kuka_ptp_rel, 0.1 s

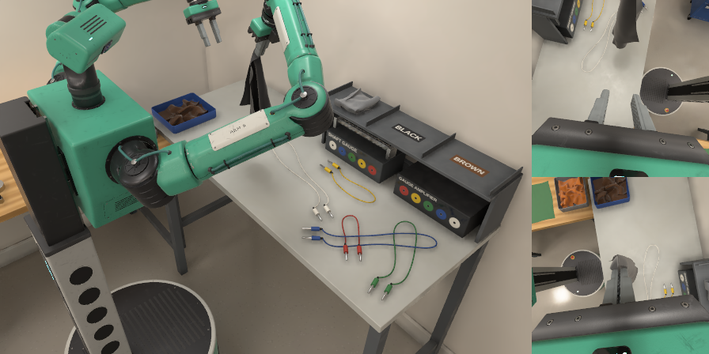R joints 114 29 -80 87 123 -88 -24, 570 -38 1303, -2 44 -90, 100 -1 -2, 2. L joints 120 52 -94 98 130 -82 -38, 555 197 1260, 2 -50 -86, -100 -4 0, 36. Torso joints 643. Base. Camera -231 -1060 1891, 48 60 -64, 78 -63 0

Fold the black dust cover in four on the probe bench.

R: PTP_REL {A1 0.29, A2 -0.32, A3 -0.24, A4 -0.29, A5 -0.16, A6 -0.57, A7 0.09}
R: GRIP(0.0)
L: PTP_REL {A1 -0.83, A2 0.88, A3 0.44, A4 0.16, A5 0.53, A6 0.65, A7 -1.23}
L: GRIP(38.8)
